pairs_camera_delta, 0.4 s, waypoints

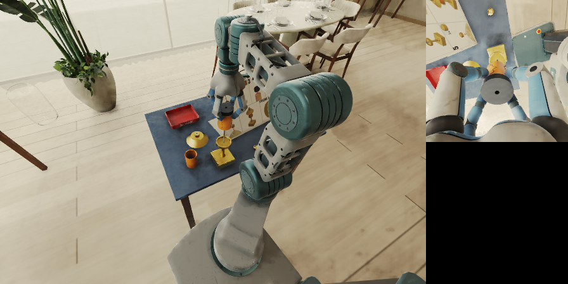R 46 -112 655, 0 64 77, -54 65 -54, 50, tips 0 -35 156, 35 0 157, 0 34 157, -34 0 157. Base. Camera 744, 0 -64 -77

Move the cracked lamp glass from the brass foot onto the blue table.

position x=-35 y=-23 z=-12 rotation rx=-0.3 ry=+0.1 rz=-0.1 grip=-15 thumb thumb_x=+0 thumb_y=+11 thumb_z=-4 index index_x=-18 index_y=+0 index_z=-7 middle middle_x=+0 middle_y=-18 middle_z=-7 ring ring_x=+17 ring_y=+0 ring_z=-6 | base forward=+0 left=+0 turn_left=+0.0
